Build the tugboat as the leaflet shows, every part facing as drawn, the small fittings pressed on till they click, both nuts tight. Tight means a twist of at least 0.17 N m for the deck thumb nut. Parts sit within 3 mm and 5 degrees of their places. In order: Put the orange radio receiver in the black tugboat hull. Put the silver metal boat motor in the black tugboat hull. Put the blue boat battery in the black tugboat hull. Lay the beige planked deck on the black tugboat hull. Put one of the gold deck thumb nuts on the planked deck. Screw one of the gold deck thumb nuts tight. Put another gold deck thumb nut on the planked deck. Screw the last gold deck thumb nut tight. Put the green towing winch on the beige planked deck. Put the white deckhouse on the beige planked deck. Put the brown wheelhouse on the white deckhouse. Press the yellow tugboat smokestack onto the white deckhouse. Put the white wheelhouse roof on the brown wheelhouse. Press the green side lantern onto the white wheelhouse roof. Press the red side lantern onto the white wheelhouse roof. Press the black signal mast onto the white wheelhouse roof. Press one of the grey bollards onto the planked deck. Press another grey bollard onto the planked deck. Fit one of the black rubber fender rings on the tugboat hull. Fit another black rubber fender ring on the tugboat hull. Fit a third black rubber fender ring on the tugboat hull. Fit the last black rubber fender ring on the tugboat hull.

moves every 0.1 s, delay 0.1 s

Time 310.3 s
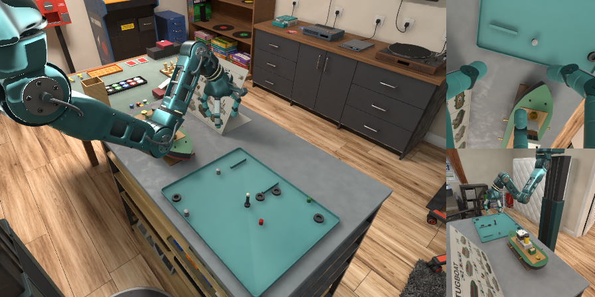C539 R503628450501600501407501464071t500449653i535520653m465520653e457613403

R554496467499516500500t500512500i489494500m511494500
R555496467500516500500t500512500i489494500m511494500
R554497467500516500500t500513500i489494500m511494500
R554496467500516499500t500513500i495497500m505497500
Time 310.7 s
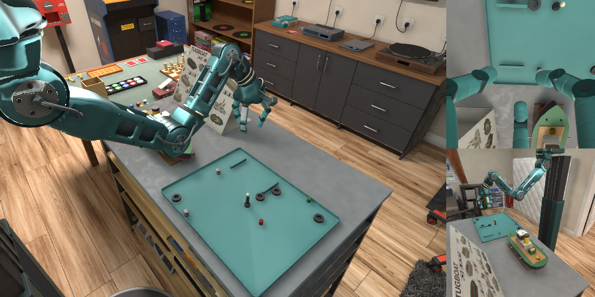C539 R523627438500600500401500484046t500461653i524514653m476514653e467609400

R554496467500516499500t500513500i495497500m505497500
R554496467500516500500t500513500i497498500
R554496467500517500500t500503498i493496497m507496497
R554496467500516499500t500502500i498499500m502499500
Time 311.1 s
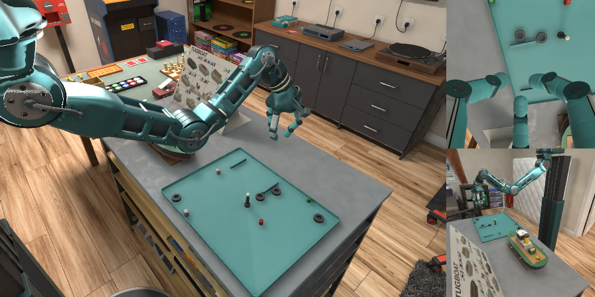C539 R546625424500600500400500507025t500477653i517510653m483510653e479600394

R552497469500515499500t500503500
R547497472500514499500
R533499480500511499500t500503500
R519501489500507499500
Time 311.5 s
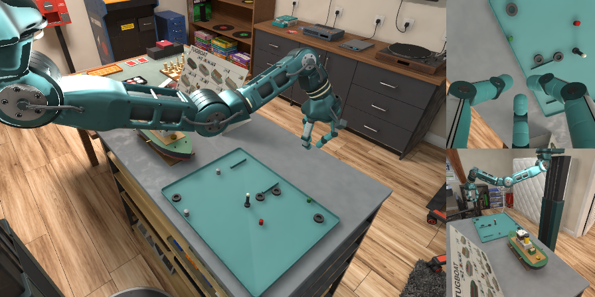C539 R567624410499600500404499529019t500481653i515509653m485509653e492583389

R508502497
hold
hold
hold
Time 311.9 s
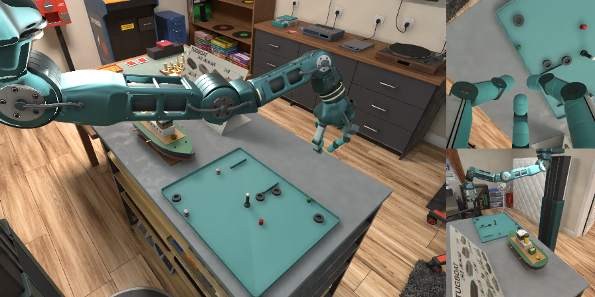C539 R572625407499600500406499535019t500482653i515509653m485509653e495575388

hold
hold
R499501500
R499505500
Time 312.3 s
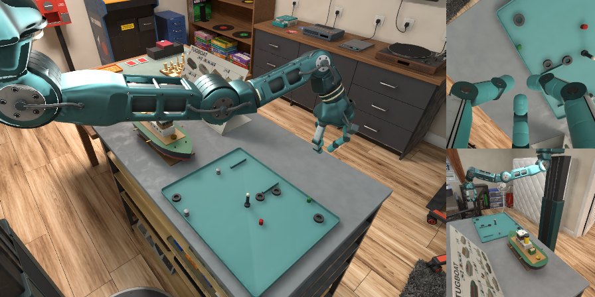C539 R572625407500600500406500535019t500482653i515509653m485509653e495576388

R500511500e500510500
R500516500e500517500
R500521500e500522500
R501525500e500522500
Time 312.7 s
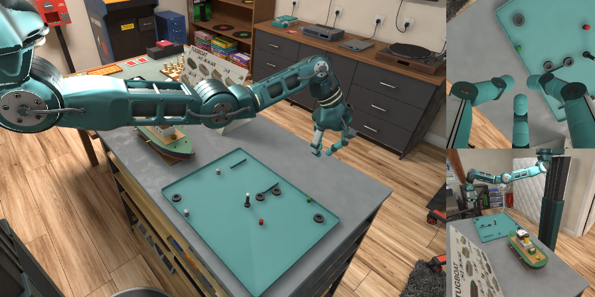C539 R572629407500600500406500535019t500482653i515509653m485509653e495580388

R500528500e500523500
R500524500e500522500
R500522500e500523500
R500522500e500523500
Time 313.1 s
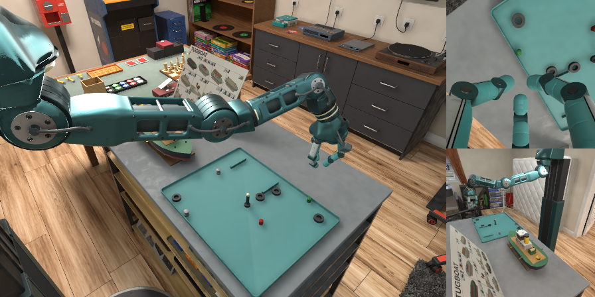C539 R572640407500600500406500535019t500482653i515509653m485509653e495589388

R500522500e500522500
R500521500e500521500
R500519500e500521500
R500521500e500522500
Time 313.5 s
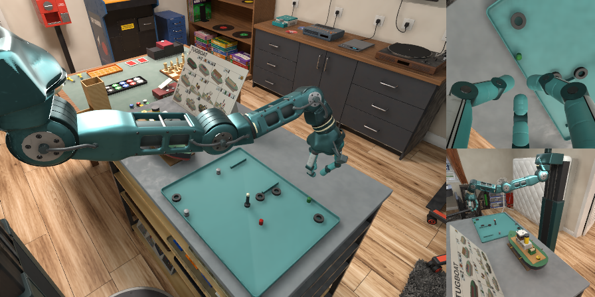C539 R572649407500600500406500535019t500482653i515509653m485509653e495598388

R500523500e500523500
R500522500e500523500
R500522500e500523500
R500522500e500522500
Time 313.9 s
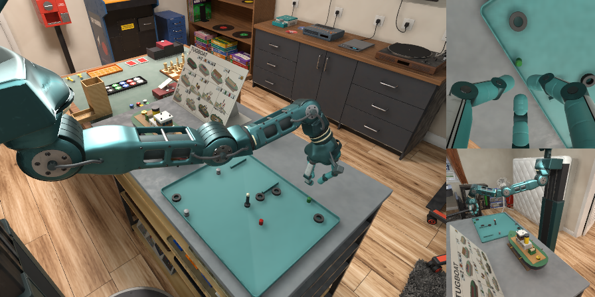C539 R572658407500600500406500535019t500482653i515509653m485509653e495608388

R500522500e500522500
R500523500e500523500
R500522500e500523500
R500519500e500522500
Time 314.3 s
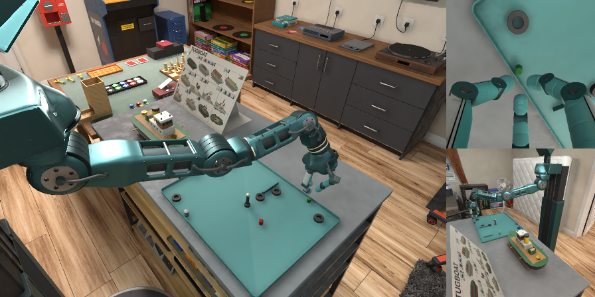C539 R572669407500600500406500535019t500482653i515509653m485509653e495620388

R500513500e500518500
R499508500e500512500
hold
hold
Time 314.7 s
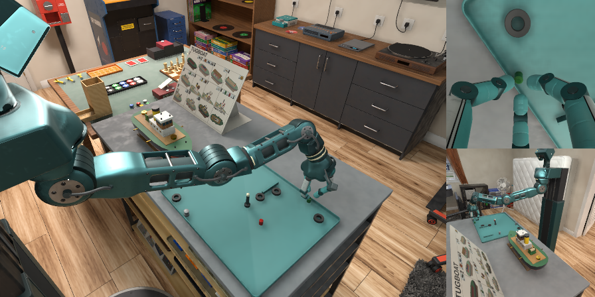C539 R572674407500600500406500535019t500482653i515509653m485509653e495625388

hold
hold
hold
R500506500
R500512500
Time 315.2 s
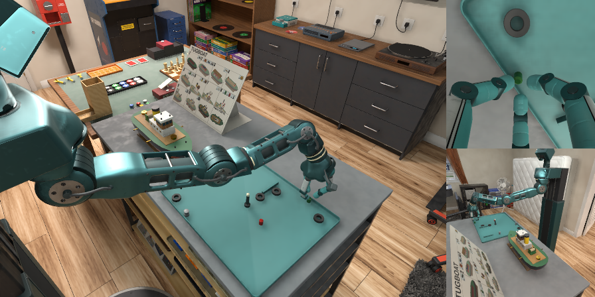C539 R572674407500600500406500535019t500482653i515509653m485509653e495625388

R500515500
R500513500
R500509500
hold
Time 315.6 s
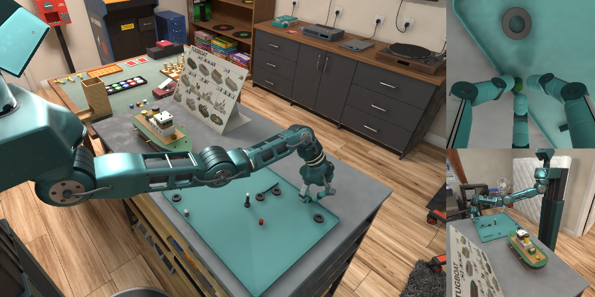C539 R572679407500600500406500535018t500482653i515509653m485509653e495626388

hold
Rt500502500i497498500m503498500
Rt500505500i495497500m505497500
hold
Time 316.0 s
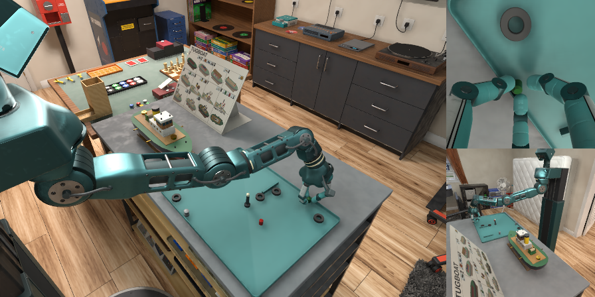C539 R572680407500600500406500535017t500483652i515509653m486508653e495626388

Rt500499500i495497499m500500499
Ri495497500m500500499
R500501500i495497500
Ri495497500
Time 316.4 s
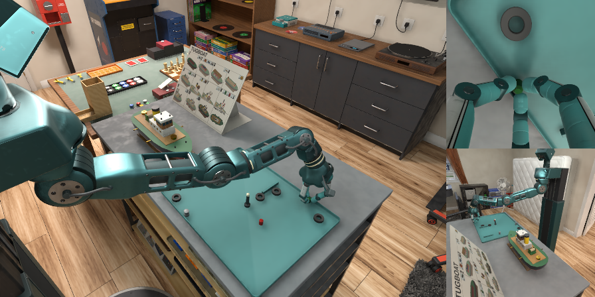C539 R572680407500600500406500535011t500484652i509505653m487508653e495626388

Rt500502499i497498498m503498498
Rt500506498i494497495m508495496
hold
hold
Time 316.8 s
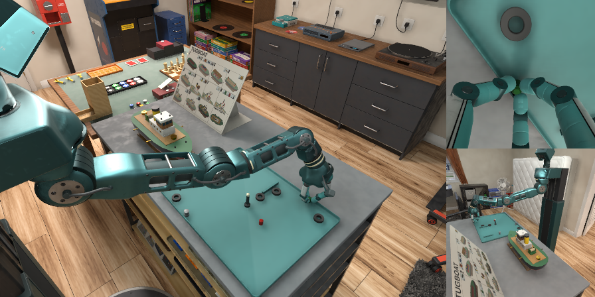C539 R572680407500600500406500535008t500485652i507504652m487507652e495626388

R499499499t500504498i496498497m505496497
R498499498i496497498
R495499496
R493499494m505496498
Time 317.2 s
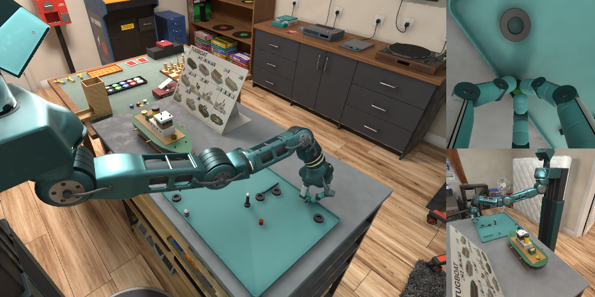C539 R571680407500600500406500535008t500485652i507504652m488507652e494629388

R491500492
R491500493
R493501495
R496501497t500503499i497498498m504497498
